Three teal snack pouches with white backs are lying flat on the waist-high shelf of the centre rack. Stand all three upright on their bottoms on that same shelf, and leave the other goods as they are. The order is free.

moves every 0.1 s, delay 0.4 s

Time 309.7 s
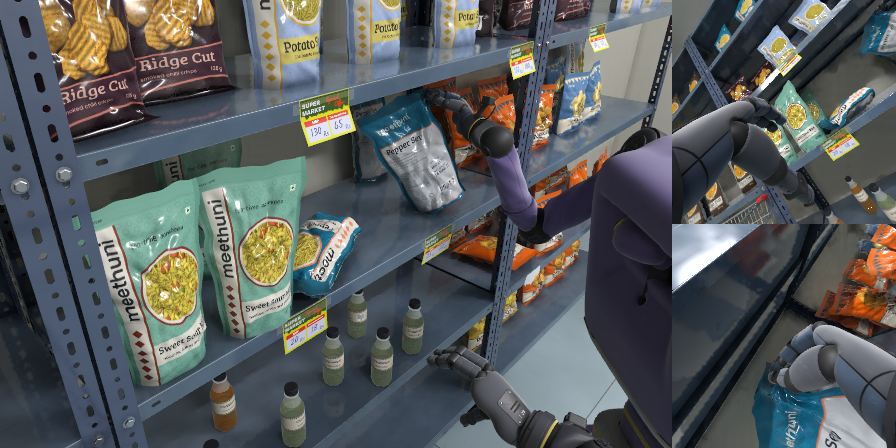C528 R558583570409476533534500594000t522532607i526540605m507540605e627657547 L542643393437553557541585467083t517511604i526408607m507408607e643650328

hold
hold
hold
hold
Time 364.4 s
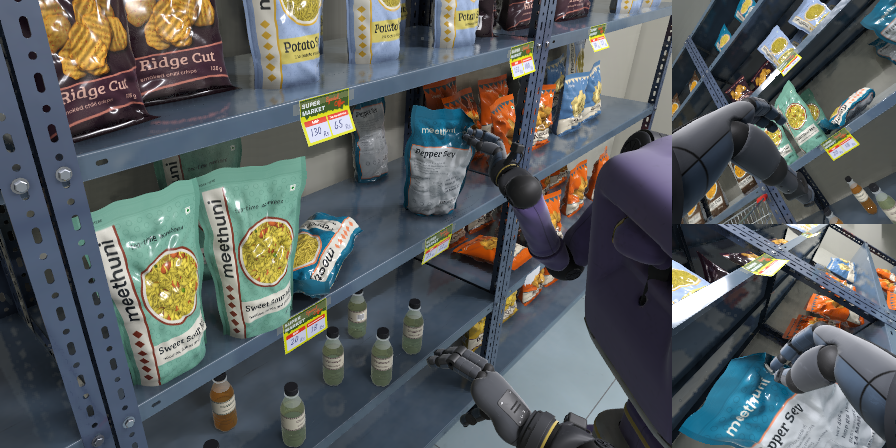C528 R577601549420476555557500582000t516537605i526548609m507548609e639671526 L542643393437553557541585467083t517511604i526408607m507408607e643650328

hold
hold
hold
hold
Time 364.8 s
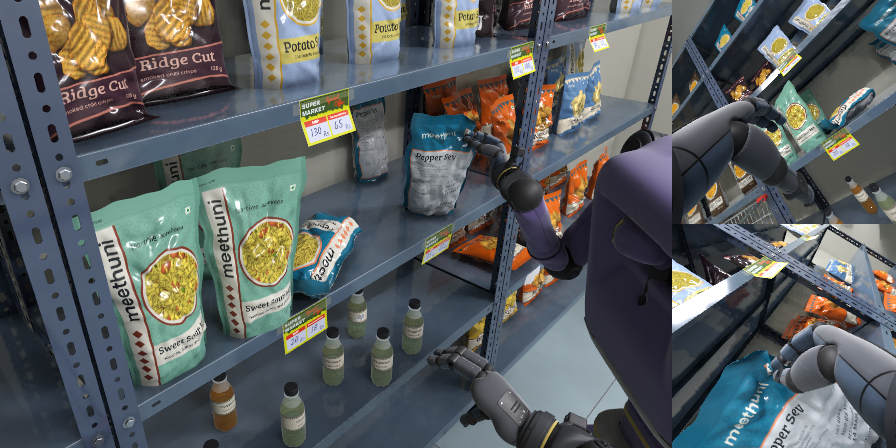C528 R577601547420476556557500582000t516537605i526547608m507547608e638671527 L542642393437553557541585467083t517511604i526408607m507408607e643650328

hold
hold
hold
hold
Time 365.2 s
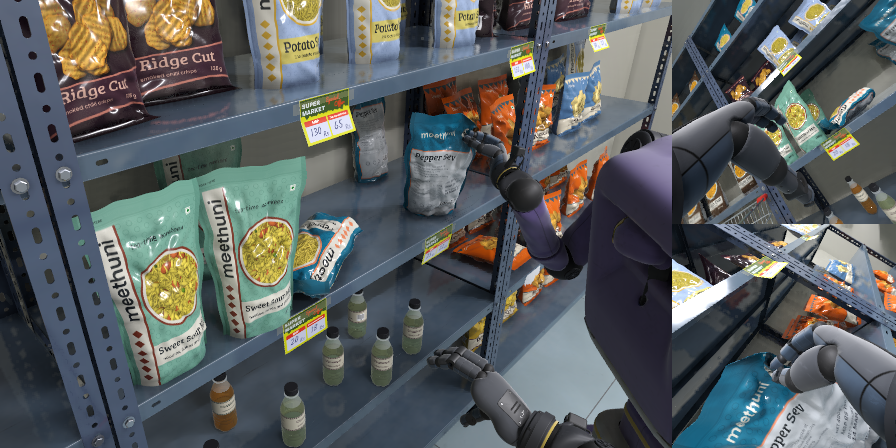C528 R577601547420476555557500582000t518536605i526547609m507547609e638671527 L542643393437553557541585467083t517511604i526408607m507408607e643650328

hold
hold
hold
hold
